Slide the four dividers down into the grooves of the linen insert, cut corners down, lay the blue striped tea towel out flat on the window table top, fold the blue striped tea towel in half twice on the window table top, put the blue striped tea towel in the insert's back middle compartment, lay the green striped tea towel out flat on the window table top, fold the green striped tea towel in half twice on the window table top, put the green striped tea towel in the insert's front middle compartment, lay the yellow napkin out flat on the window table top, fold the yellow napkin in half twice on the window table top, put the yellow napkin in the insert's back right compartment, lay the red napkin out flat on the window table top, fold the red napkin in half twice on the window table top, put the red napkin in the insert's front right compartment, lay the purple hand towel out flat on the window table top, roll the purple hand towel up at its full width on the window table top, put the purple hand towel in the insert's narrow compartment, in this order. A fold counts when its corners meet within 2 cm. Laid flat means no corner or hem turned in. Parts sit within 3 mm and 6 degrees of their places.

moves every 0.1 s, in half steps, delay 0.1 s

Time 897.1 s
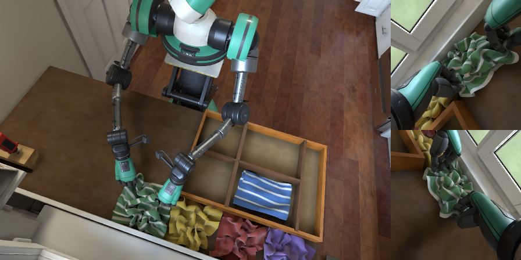C561 R458746328500600500521500402000t515545622i522557626m504554625r488551622l472553610e435712433 L494744309501600501556498583000t515462625i521448626m505450626r488453622l473451609e566711388

R473450515492510498500 L499452516490496506500
R467454520490512497500 L499454518490496506500
R464456523490512499500i498481492m500492496r500499500l500499500 L497458518490496506500
R464456523487512501500 L495458517490496507500
R462460525488512499500t503522488m501492496 L495460519490496507500
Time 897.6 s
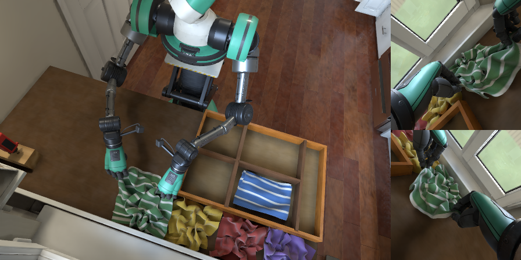C561 R451735331500600493513493401000t516546622i524557626m504554625r488550622l472552610e430712438 L493733312496600493553508584000t515462625i521448626m505450626r488453622l473451609e569713389

R462460525488512499500 L495458517490496506500
R460458524490512499500i493483493 L495458517490496506500
R460458524490512499500 L495458517490496506500
R460458524488512499500 L496460520490496506500
R460458524487512501500i495482492 L496458520490494507500e510502501
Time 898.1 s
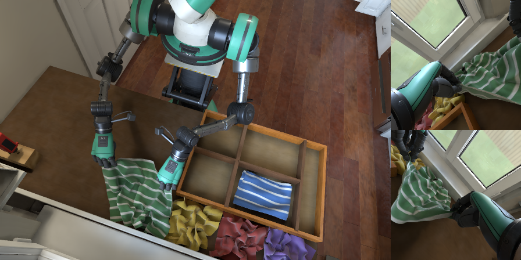C561 R439723338499598481501481402000t515548621i524557626m504553624r488549622l472551610e422714447 L492721317491598483549520585000t515462625i521448626m505450626r488453622l473451609e572715391

R461460526487512501500 L498460520490494507500
R461462526487512501500 L498462520488496505500
R461462528489512501500t504520489 L500464523488496505500
R461464528489512501500i500480492 L500464523490494506500
R461464528489512501500 L504464522490494506500
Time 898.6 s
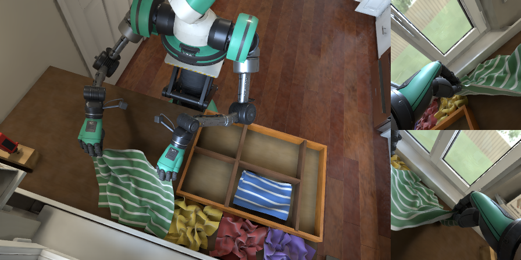C561 R430713343496596471491471405000t514548621i519557626m504552624r488549622l472551610e418714454 L491712321486595473544530585000t515462625i521448626m505450626r488453622l473451609e574715391

R461466528489512501500 L504466522491494504500
R463466529489512503500 L506466523491494504500
R468470526489510503500 L503470519491494504500
R473474521491508502500 L504474516493496504500
R479482515494506500500 L501480513495498503500
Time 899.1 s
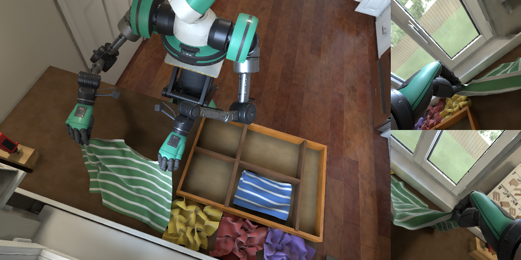C561 R420704351491592461482460410000t514548621i519558626m504552624r488549622l472551610e414714463 L492703327484592463537540584000t515462625i521448626m505450626r488453622l473451609e574717393

R485486510 L502486507496498501500
hold
L499498502
hold
hold
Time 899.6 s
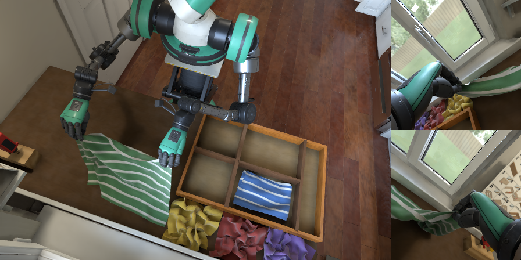C561 R417702352490591460480458411000t514548621i519558626m504552624r488549622l472551610e413714464 L492700328484591461536542583000t515462625i521448626m505450626r488453622l473451609e574717393

hold
hold
hold
L500498500
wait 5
R498490501498502501500 L502490501498500501500
R495480503496502501500 L504480499
R493468502493502502500 L505470497495498503500
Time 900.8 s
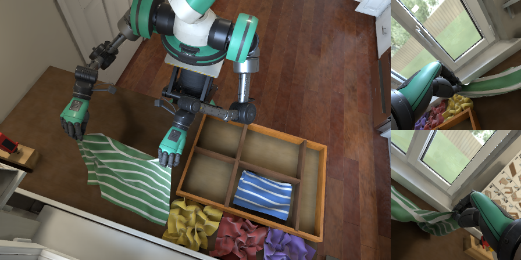C561 R416701352489590459479457412000t514548621i519558626m504552624r488549622l472551610e413714464 L492699328483590460536543583000t515462625i521448626m505450626r488453622l473451609e574716393

R491462502493502502500 L505462495493496502500
R489452501491504502500 L508454494491496504500
R487446502489504501500 L508448494491496504500
R487446502489504503500 L508448494491498504500
R487446502489502503500 L507448496491498504500
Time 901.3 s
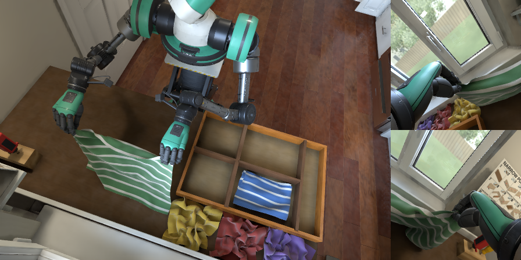C561 R414689353487587452478451416000t514548621i519558626m504552624r488549622l472551610e412712462 L494688326482587454532549581000t515462625i521448626m505450626r488453622l473451609e573714390

R485446500489502503500 L508446494491496504500
R485446500489504503500 L509446492491496504500e499478483
R485446500491504504500 L509446492489496503500
R485444500491504504500 L510448494489496503500
R485446500489504503500 L510448494491496504500
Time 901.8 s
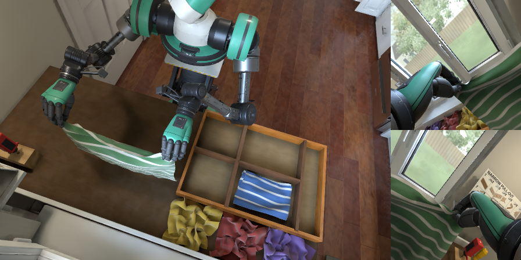C561 R410675352483582445477443421000t514548621i518558626m504552624r488549622l472551610e411708459 L496674324481582446528557577000t515461625i521448626m505450626r488453622l473451609e572709386

R485446502489504503500 L508448494491498504500
R487454502491504502500 L506454493491498504500
R489460503491502502500 L504460493493498504500
R491470502493502502500 L504472495495498503500
R494478500 L505480497496498501500
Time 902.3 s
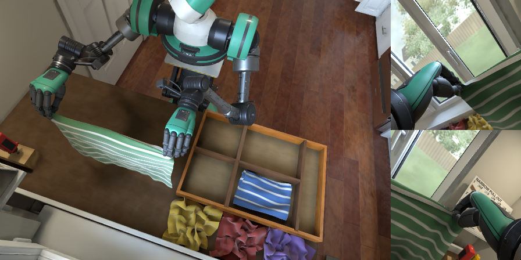C561 R406663352480577439476436427000t514548621i518558626m504552624r488549622l472551610e409705456 L497662322479577440525564573000t515461625i521448626m505450626r488453622l473451609e570704383

R496490499 L504490499
R498496499
hold
hold
hold
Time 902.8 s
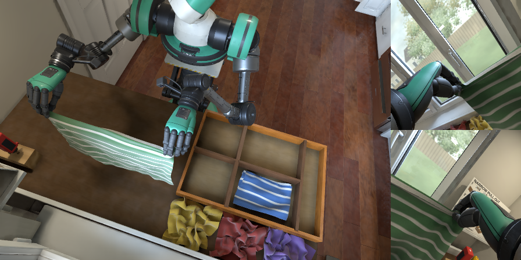C561 R406661352479576439476435428000t514548621i518558626m504552624r488549622l472551610e409703454 L498661322480576439524565572000t515461625i521448626m505450626r488453622l473451609e569703382

hold
hold
hold
hold
hold
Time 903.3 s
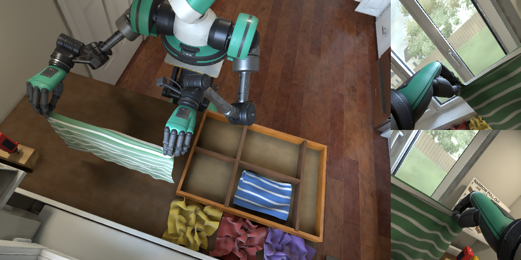C561 R406661352479576439476435428000t514548621i518558626m504552624r488549622l472551610e409703454 L498661322480576439524565572000t515461625i521448626m505450626r488453622l473451609e569703382

hold
hold
hold
hold
hold
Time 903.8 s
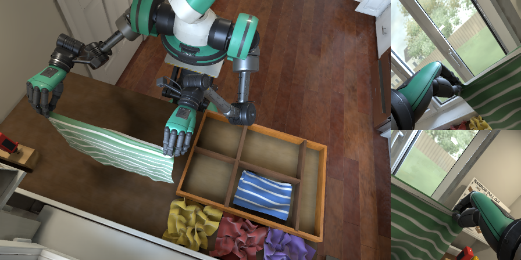C561 R406661352479576439476435428000t514548621i518558626m504552624r488549622l472551610e409703454 L498661322480576439524565572000t515461625i521448626m505450626r488453622l473451609e569703382

hold
hold
hold
hold
hold
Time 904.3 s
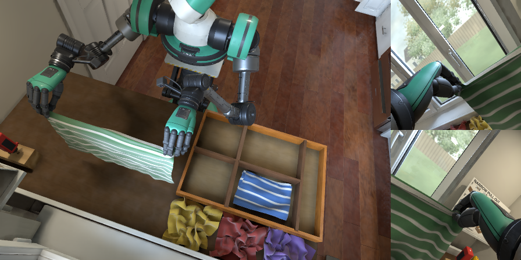C561 R406661352479576439476435428000t514548621i518558626m504552624r488549622l472551610e409703454 L498661322480576439524565572000t515461625i521448626m505450626r488453622l473451609e569703382

hold
hold
R498500499 L503500497
R499500498 L504500495 B499499500
R501500496 L506500493 B498498500
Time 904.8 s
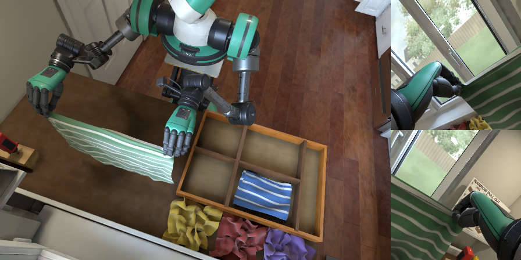C561 R406661352479576439476435428000t514548621i518558626m504552624r488549622l472551610e409703454 L498660322480576439524565572000t515461625i521448626m505450626r488453622l473451609e569703382

R502500494 L506500493 B497497500
R502498492 L507500491 B496496500
R503500490 L508502488 B495496500
R505500489 L508502486 B494495500
R506500485 L509500484 B494495500
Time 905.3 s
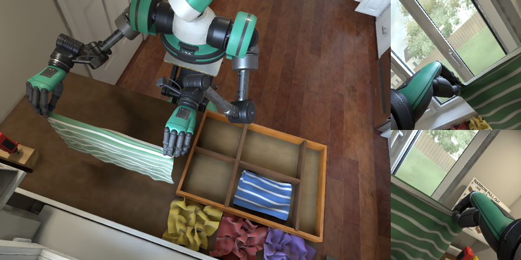C561 R406661352479576439476435428000t514548621i518558626m504552624r488549622l472551610e409703455 L498661322479576439524565572000t515461625i521448626m505450626r488453622l473451609e569703385

R505498483 L509500482 B493494500
R505500481 L510500480 B492493500
R508500479 L512500479 B491492500
R507500481 L512498479 B491492500
R508500477 L513500475 B490491500
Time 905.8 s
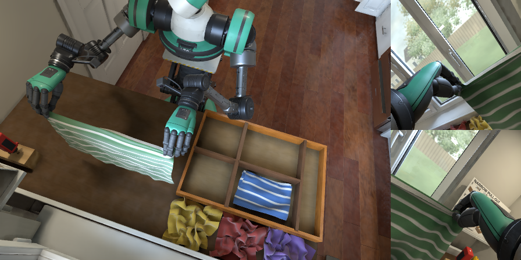C561 R406661352479576439476435428000t514548621i518558626m504552624r488549622l472551610e408702455 L498660322480576439524565572000t515461625i521448626m505450626r488453622l473451609e568703389

R510500474 L515502471 B489491501
R510500474 L515500471 B489490500
R511500474 L515498471 B489490500
R512500472 L515500471 B488489500
R511502470 L515500469 B487489500
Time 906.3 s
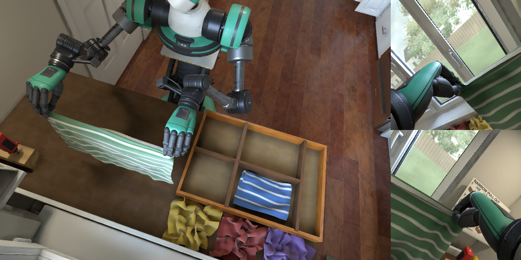C561 R406661352479576439476436427000t514548621i518558626m504552624r488549622l472551610e408701457 L498661322480576439524565572000t515461625i521448626m505450626r488453622l473451609e566701395

R513498470 L518500468 B487489500
R511500470498502499500 L516498467 B487489500
R511500468 L516502465 B487489500
R514500466 L516500465 B487488501
R514500466 L516500465 B487488501
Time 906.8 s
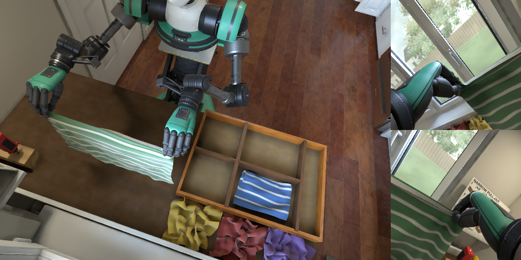C561 R406661352479576439475435428000t514548621i518558626m504552624r488549622l472551610e408699459 L498661322480576439524565572000t515461625i521448626m505450626r488453622l473451609e564700402

R513500468 L518500466 B486488500
R511500468 L518500468 B486488500
R513498468 L518500468 B486488500
R513500468 L516500465 B487488500
R511500468 L516500465 B487489500
